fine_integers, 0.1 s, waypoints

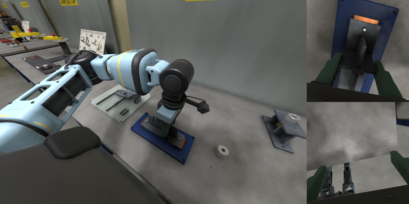R 383 -295 285, 0 0 -100, 0 -100 0, 110. L 421 125 85, 0 0 -100, -100 0 0, 55. Base. Head 34 42. Camera 200 47 416, 61 42 -67, 56 -83 0
38282,-29536,28488,31413,1,15,11000,42091,12492,8519,22176,-22240,48,5540,0,0,0,5943,7347

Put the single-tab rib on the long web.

38286,-29542,28490,31411,-4,18,11000,42090,12489,8518,22178,-22233,51,7440,57,48,1,5821,7363
